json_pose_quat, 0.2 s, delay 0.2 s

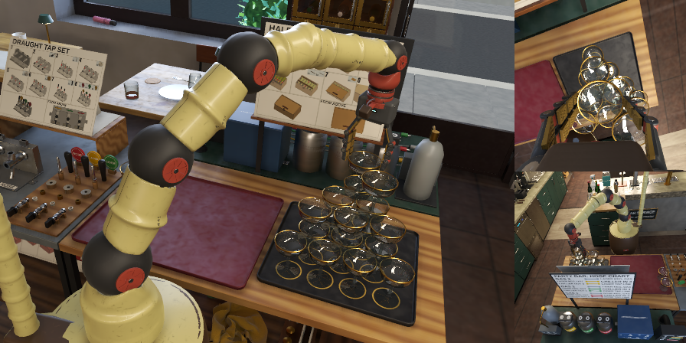R 548 -463 346, 0 0 -100, -37 -93 0, 89. Camera -522 -349 944, 83 14 -54, 21 -98 7
{"arm": {"position": [0.548, -0.463, 0.346], "rotation": [0.000, 0.983, -0.186, -0.001], "gripper": 0.089}}

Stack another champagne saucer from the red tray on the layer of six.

{"arm": {"position": [0.548, -0.462, 0.342], "gripper": 0.100}}
